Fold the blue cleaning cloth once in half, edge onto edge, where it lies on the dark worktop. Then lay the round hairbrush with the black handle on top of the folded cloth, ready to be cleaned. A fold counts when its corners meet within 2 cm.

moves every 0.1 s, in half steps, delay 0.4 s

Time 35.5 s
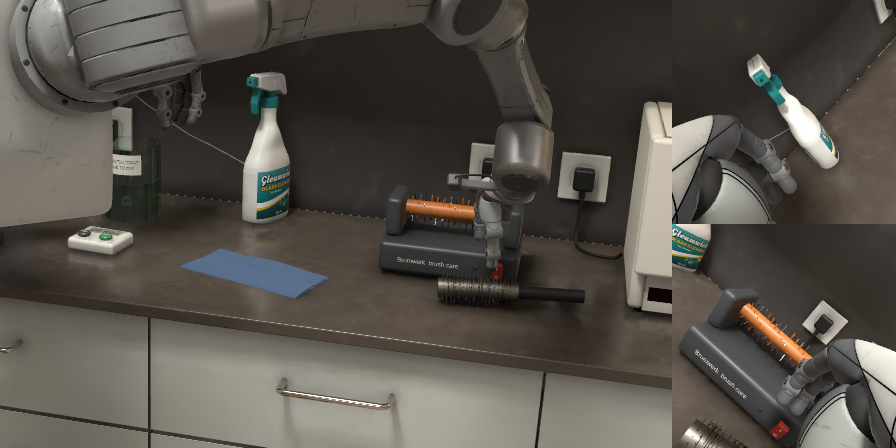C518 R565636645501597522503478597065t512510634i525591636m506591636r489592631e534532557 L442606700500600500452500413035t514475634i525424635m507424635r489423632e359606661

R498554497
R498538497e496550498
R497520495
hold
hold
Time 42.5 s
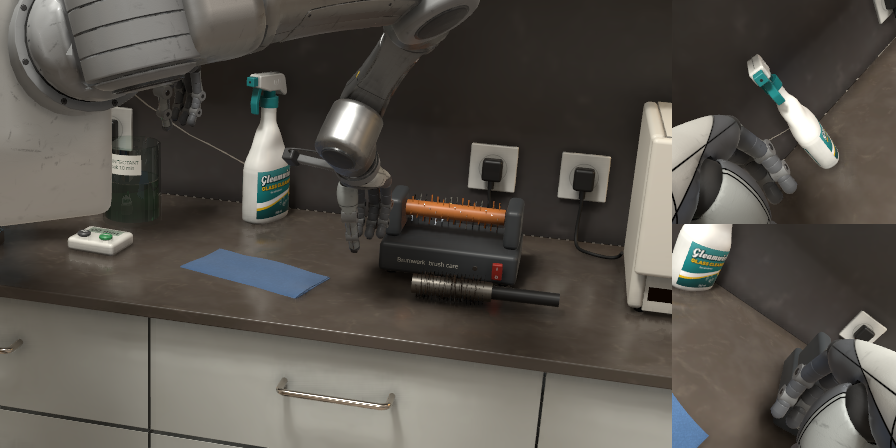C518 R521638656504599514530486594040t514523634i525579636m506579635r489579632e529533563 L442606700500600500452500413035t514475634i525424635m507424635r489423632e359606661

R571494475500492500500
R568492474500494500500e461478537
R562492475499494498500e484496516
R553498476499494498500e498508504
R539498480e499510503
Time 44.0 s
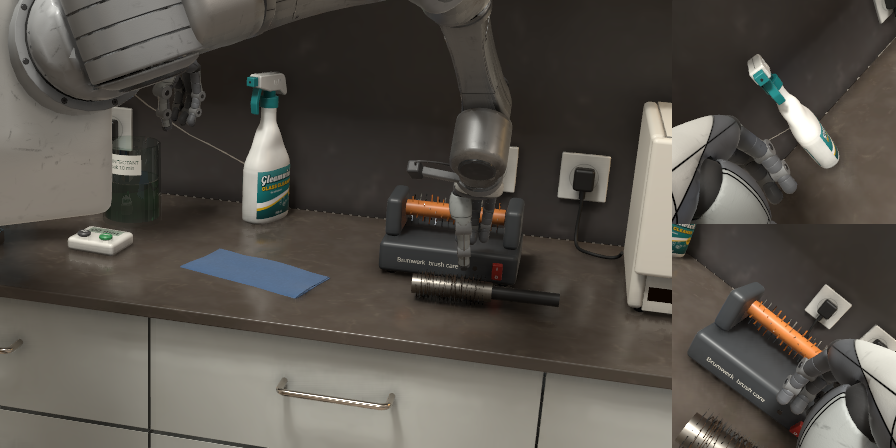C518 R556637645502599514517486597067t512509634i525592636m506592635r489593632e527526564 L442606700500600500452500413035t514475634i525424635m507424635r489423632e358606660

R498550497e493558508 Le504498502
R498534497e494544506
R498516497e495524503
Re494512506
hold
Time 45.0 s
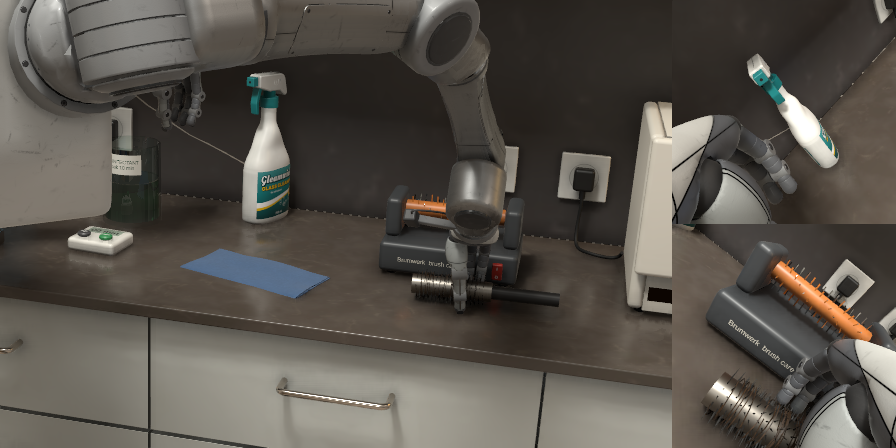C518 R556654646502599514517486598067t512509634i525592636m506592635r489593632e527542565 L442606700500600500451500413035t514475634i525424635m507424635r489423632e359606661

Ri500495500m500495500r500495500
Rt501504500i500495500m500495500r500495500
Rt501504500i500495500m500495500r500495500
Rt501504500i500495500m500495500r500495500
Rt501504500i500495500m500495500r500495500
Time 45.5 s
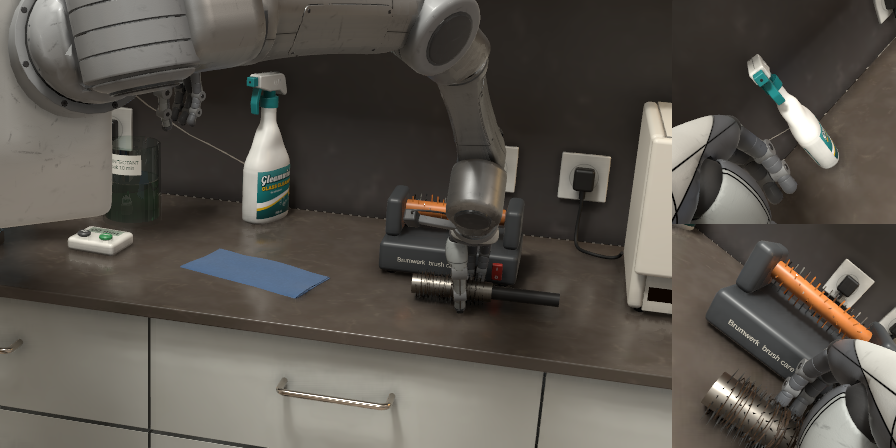C518 R556654646502599514517486597059t512512634i525587636m506587635r489588632e527542565 L442606700500600500452500413035t514475634i525424635m507424635r489423632e359606661

Rt501504500i500495500m500495500r500494500
R498498497500498500500t501504500i500494500m500495500r500494500
Rt501505500i500495500m500495500r500494500
Rt500500499i500494500m500495500r500494500
Rt500504500i500498500m501500500r500499499
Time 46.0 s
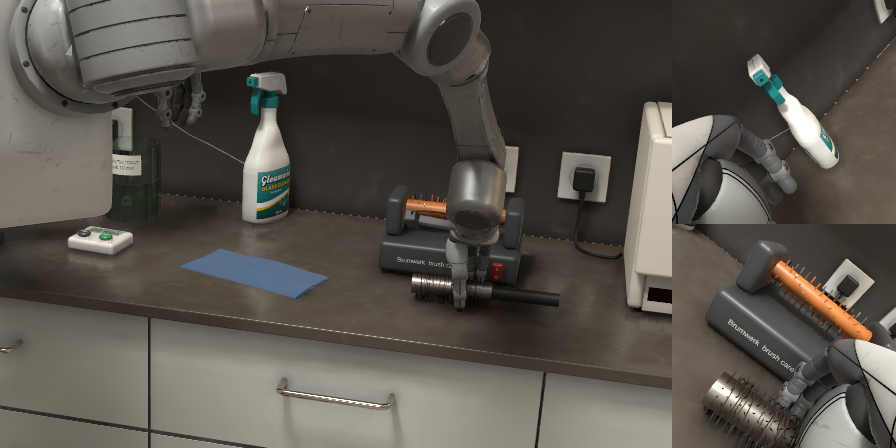C518 R556654646502599514517486597045t513518634i525579636m506579635r489580632e527542565 L442606700500600500452500413035t514475634i525424635m507424635r489423632e359606661

Rt501513498i500495498m500499499r500498499
Rt502522497i499493498m500498499r500498499
Rt502523495i499490497m500495498
Rt502522495i499488497m500494498
Rt502521495
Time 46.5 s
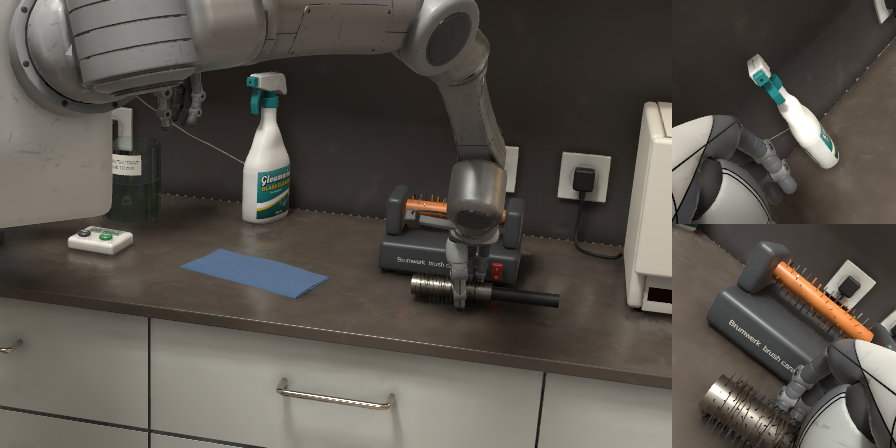C518 R556654646502599514517486598041t513518634i525575636m507576635r489576631e527542565 L442606700500600500452500413035t514475634i525424635m507424635r489423632e359606661

Rt502521496
Rt502521496
Rt502521496
R500498496t502521496
Rt502521496
Rt502521496
Rt501521496
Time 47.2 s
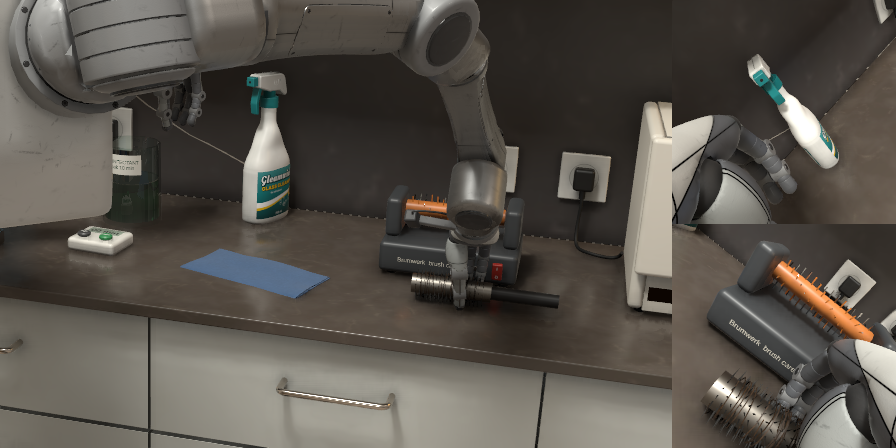C518 R556654646502599514517486598039t514520634i525575635m507576635r489576631e527542565 L442606700500600500452500413035t514475634i525424635m507424635r489423632e359606661

Rt501521496
Rt501521496
Rt501521496
Rt501521496
Rt501521496
Rt501521496
Rt501521496
Rt501521496
Rt501521496
Rt501521496
Rt501521496
R498494497t501521496e488502511
R494476497t501521496e486482515
R482454501500502500500t501522496
R460438507t501522496
R438436513500504500500t501521496
R419452519498508501500t501521496
R405470523498512501500t501521496
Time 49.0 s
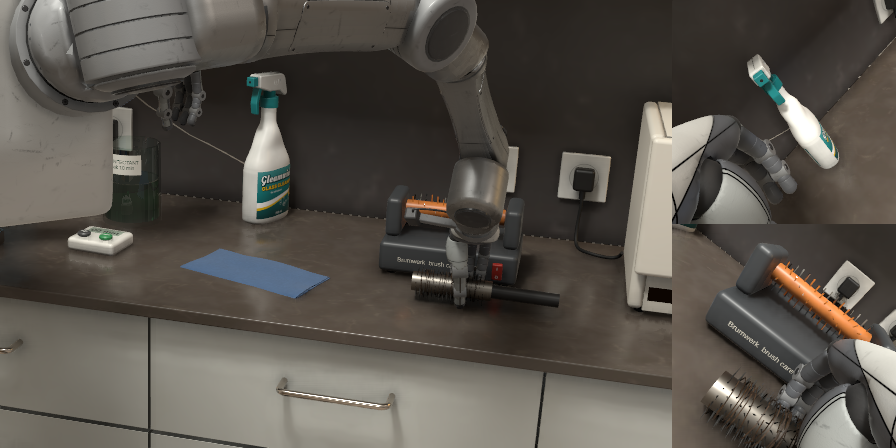C518 R556651646502599514517486598039t514520634i525575635m507575635r489576631e526537566 L442606700500600500452500413035t514475634i525424635m507424635r489423632e359606661

R399486526498512501500t501521496
R398496524497512502500t501521496e497520506
R396500524497512502500t501521496e496534509
R396498524499514503500t501521496e486536520
R398496527499514503500t501521496e465524534
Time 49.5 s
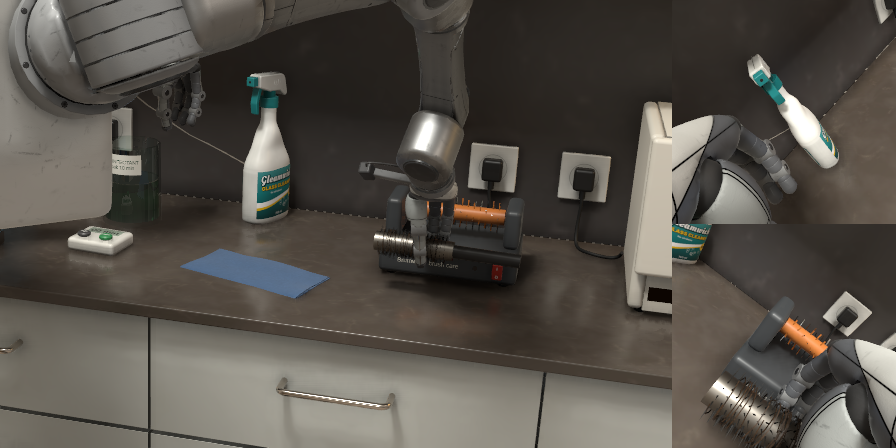C518 R536639652503599512525487596038t514520634i525575635m507575635r489576631e525527566 L442606700500600500452500413035t514475634i525424635m507424635r489423632e359606661

R396498528498514501500t501521496e447516545
R398498527497514499500t501521496e439514547
R398498527498514501500t501521496e440522544
R398498527498514501500t501521496e453544534
R403502524498512501500t501521496e460566523
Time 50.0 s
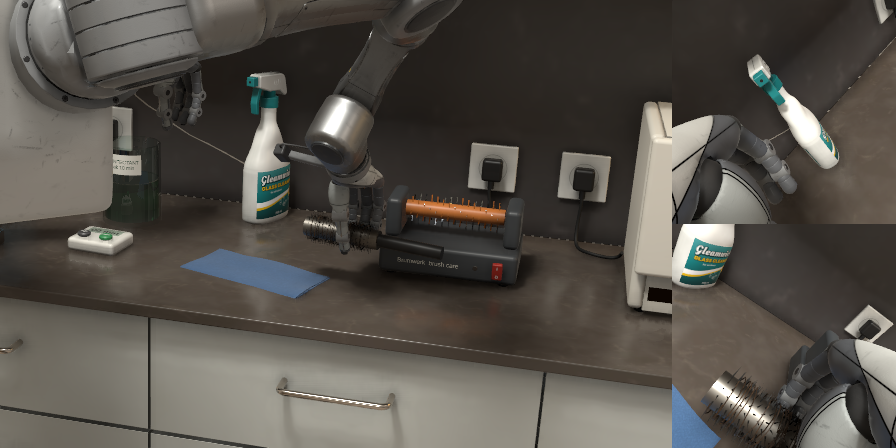C518 R509639660503600509537490593038t514520634i525575635m507575635r489576631e519533572 L442606700500600500452500413035t514475634i525424635m507424635r489423632e358605660

R415516521498510501500t501521495e460580519 Le503500501
R432534519500506500500t501521495e460586514
R447548512t501521496e466592506
R466544508t501521496i499489498e472580500
R478540501t501521496e479562496
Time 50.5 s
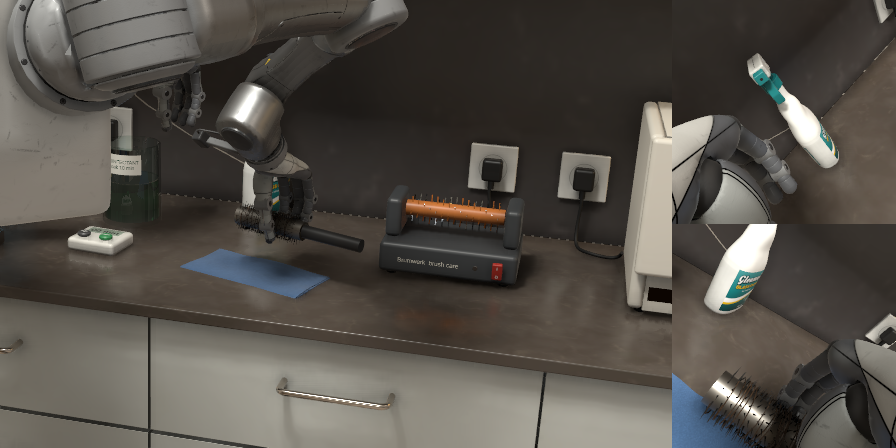C518 R482639669503600506548493587038t514520634i525575635m507575635r489576631e506545581 L442606700500600500452500413035t514475634i525424635m507424635r489423632e359605660

R490528499t501521496e485544497
R495518499t501522495e489532497
R498512497t501522495e492526498
R500506496t501521495m499494499
R500500496t501521495
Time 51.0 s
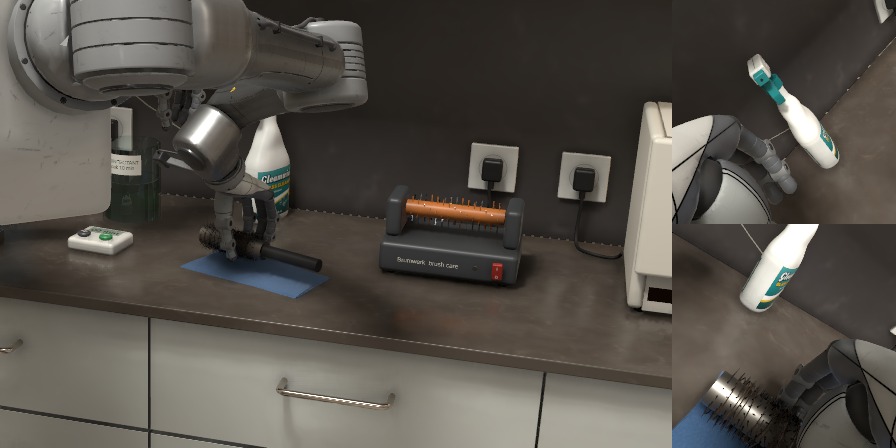C518 R471651672503600506550493586038t514520634i525575635m507575635r489576631e500564581 L442606700500600500452500413035t514475634i525424635m507424635r489423632e359606661

R500498496500502500500t501521495
Rt501521495
Rt501521495
Rt500514498i499492498m500496499r500497499
Rt500503500i500498500m500499500r500499500
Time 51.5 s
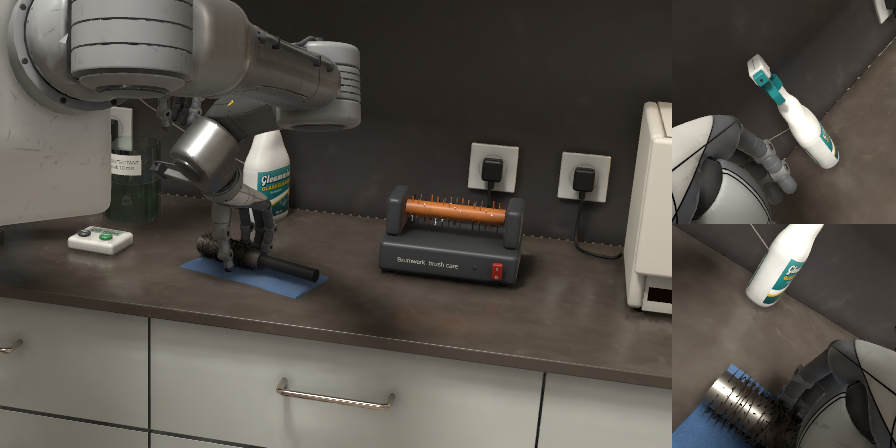C518 R471654672503600506550493586038t514521634i525575636m506575635r489576631e499566580 L442606700500600500452500413035t514475634i525424635m507424635r489423632e359606661

Rt500499500i500501500m500501500r500501500
hold
Ri500501500m500501500r500501500
Rt500500499i500501500m500501500r500501500
Rt500497500i500504500m500504500r500504500
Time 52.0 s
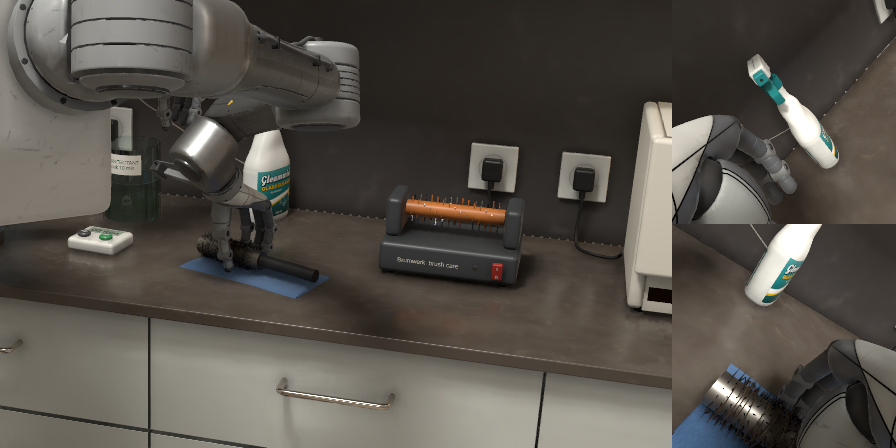C518 R471654672503600506550493586040t513519634i525576636m506576636r489577631e499566580 L442606700500600500452500413035t514475634i525424635m507424635r489423632e359606661

Rt499493500i500509500m500509500r500509500
Rt499491500i500512500m500511500r500511500
Rt499492500i500511500m500511500r500511500
Rt499496500
Rt500500501r500503500
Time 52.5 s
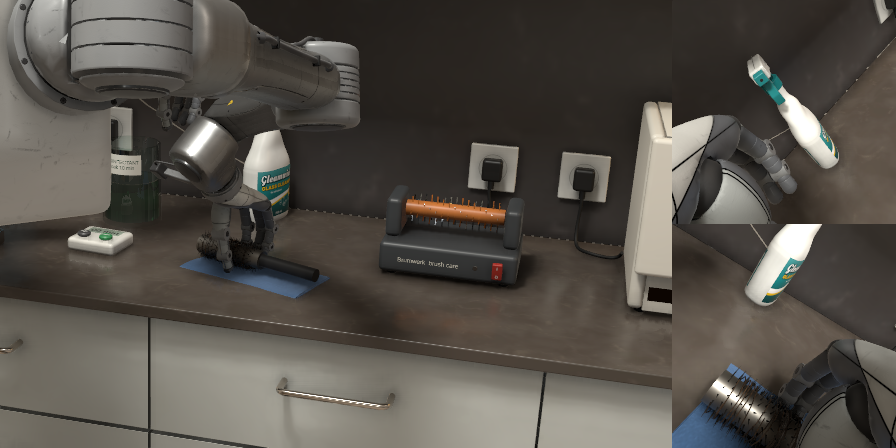C518 R471654672503600506551493586049t513516634i525581636m506581636r488582631e499566580 L442606700500600500452500413035t514475634i525424635m507424635r489423632e359606661

hold
Rt500502500e498510497
hold
R501496497e500516496
Re500520493
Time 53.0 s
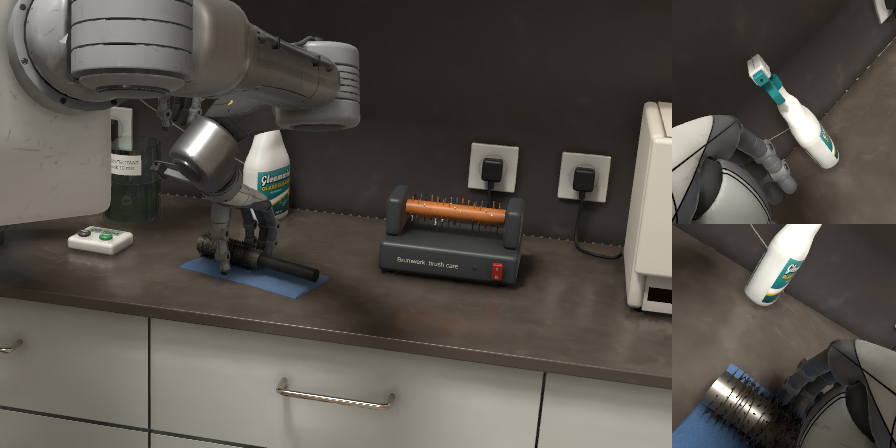C518 R471654672503600506551493586066t512509634i525592636m506592636r488592632e499566580 L442606700500600500452500413035t514475634i525424635m507424635r489423632e359606661

R499496498
Re497516495
hold
R500498496
hold
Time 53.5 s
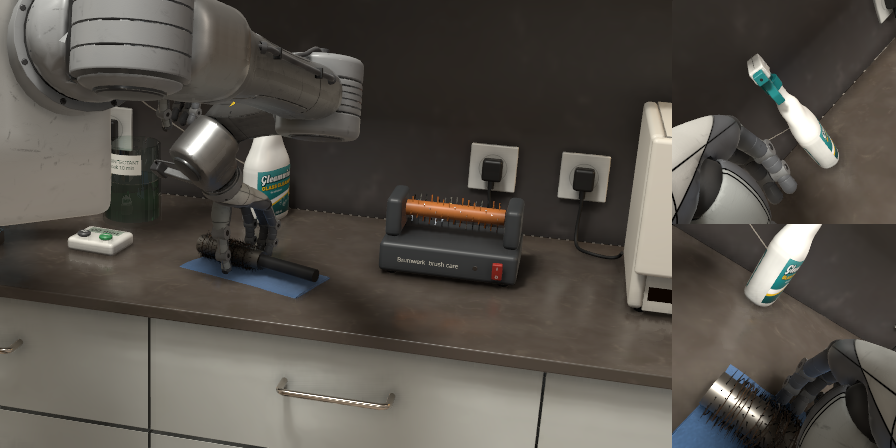C518 R471654672503600506551493586065t512511634i525592636m506592636r488592632e500570579 L442606700500600500452500413035t514475634i525424635m507424635r489423632e359606661

hold
R500478496
R500460496
R498448497
R497442495
R495428487
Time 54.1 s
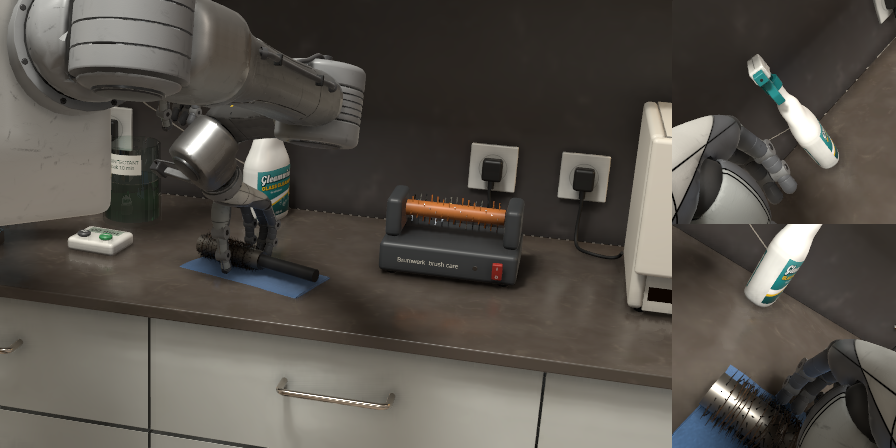C518 R471653672503600506551493586065t512511634i525592636m506592636r488592632e501570578 L442606700500600500452500413035t514475634i525424635m507424635r489423632e359606661

R491416480
R486412476
R484412472
R489428477
R490450483e503452505
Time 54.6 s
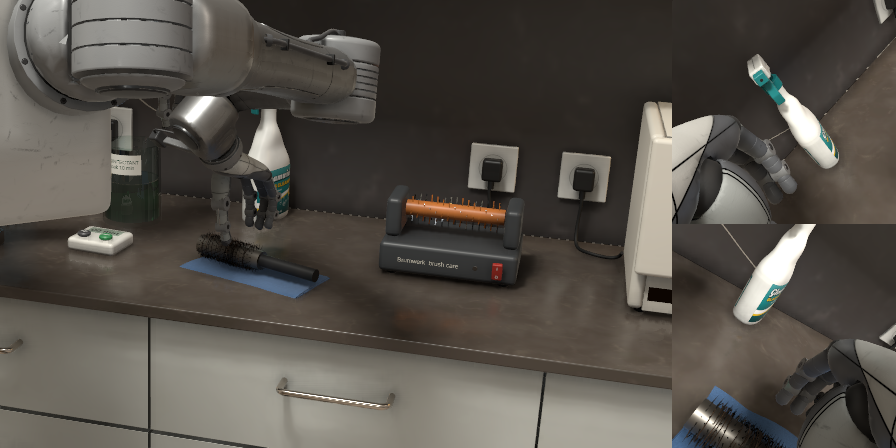C518 R470637670503600506551493586065t512511634i525592636m506592636r488592632e507559578 L442606700500600500452500413035t514475634i525424635m507424635r489423632e359606661

R494474490e495464507
R497490495e498490501
Re497500502
hold
hold
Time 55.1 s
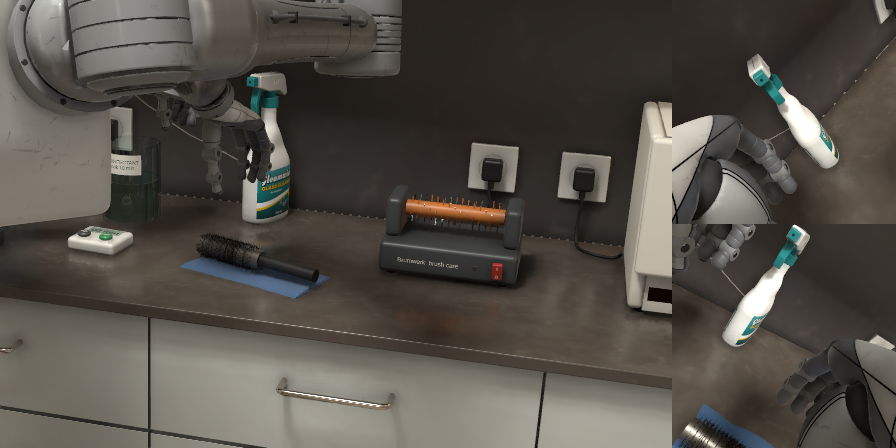C518 R467619665504600506550493586065t512511634i525592636m506592636r488592632e510546578 L442606700500600500451500413035t514475634i525424635m507424635r489423632e359606661

hold
hold
hold
hold
hold
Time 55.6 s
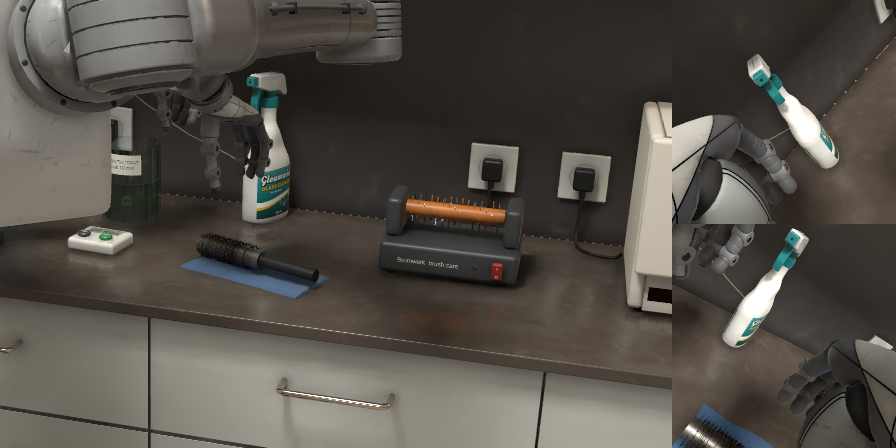C518 R467619665503600506551493586065t512511634i525592636m506592636r488592632e510546578 L442606700500600500452500413035t514475634i525424635m507424635r489423632e359606661

hold
hold
hold
hold
hold
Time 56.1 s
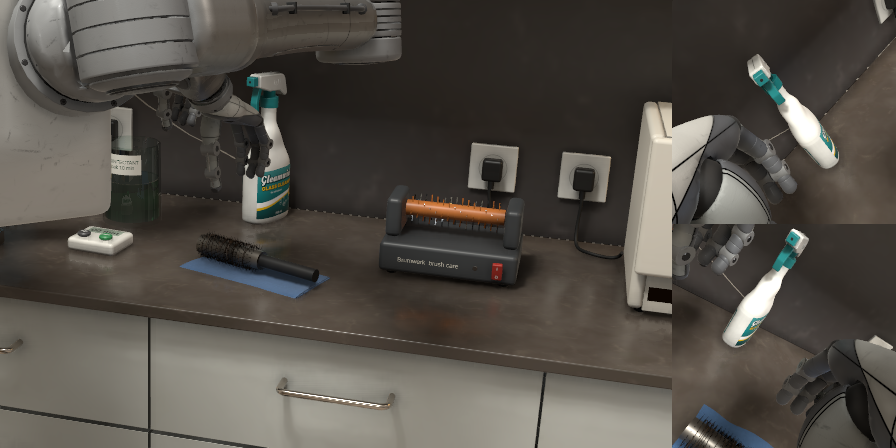C518 R467619665503600506551493586065t512511634i525592636m506592636r488592632e510546578 L442606700500600500452500413035t514475634i525424635m507424635r489423632e359606661

hold
hold
hold
hold
hold
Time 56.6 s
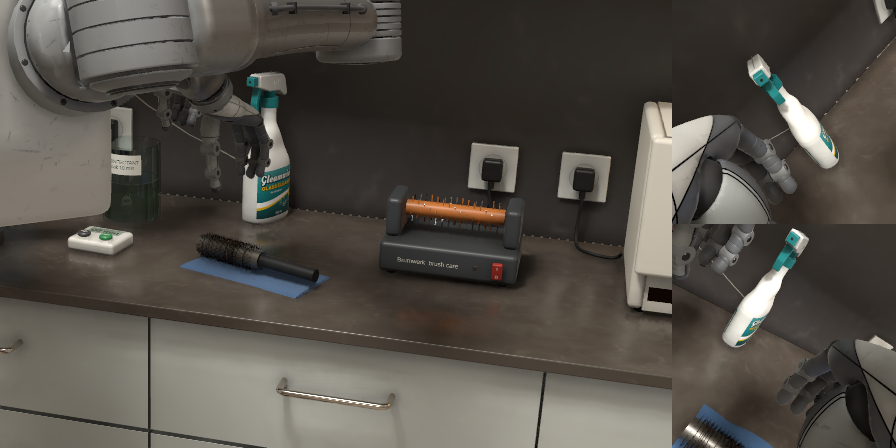C518 R467619665503600506551493586065t512511634i525592636m506592636r488592632e510546578 L442606700500600500452500413035t514475634i525424635m507424635r489423632e359606661

done
